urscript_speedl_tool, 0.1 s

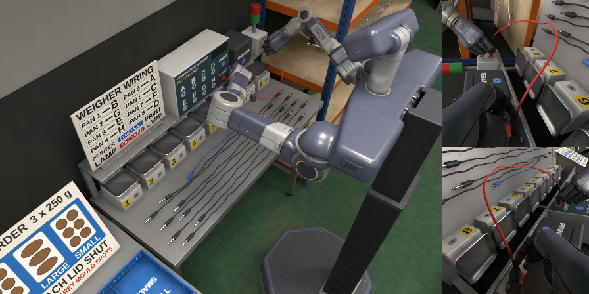R 214 1012 1551, -45 68 58, -59 26 -76, 0, tips 18 36 106, 19 56 107, 6 43 73, -10 40 65, -22 39 59. L 29 1015 1315, -56 71 43, -62 0 -79, 0, tips 17 -36 106, 19 -55 107, 7 -43 73, -10 -40 65, -21 -39 59. Base. Camera 1236, 0 74 68, 100 1 0

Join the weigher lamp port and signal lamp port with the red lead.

speedl(in_tool([-0.030, -0.001, 0.019, 0.00, 0.00, 0.00]), a=5) # right
rq_move(255) # right
set_thumb([0.005, 0.010, -0.013]) # right
set_index([0.000, 0.000, 0.000]) # right
set_middle([0.000, 0.000, 0.000]) # right
set_ring([0.000, 0.000, -0.011]) # right
set_little([0.000, 0.000, 0.000]) # right
speedl(in_tool([-0.025, 0.000, 0.021, 0.00, 0.00, 0.00]), a=5) # left
rq_move(255) # left
set_thumb([-0.001, 0.028, 0.020]) # left
set_index([0.002, -0.020, 0.013]) # left
set_middle([0.000, 0.000, 0.000]) # left
set_ring([0.000, 0.000, -0.011]) # left
set_little([0.000, 0.000, 0.000]) # left
set_base([-0.004, 0.000, -0.01])
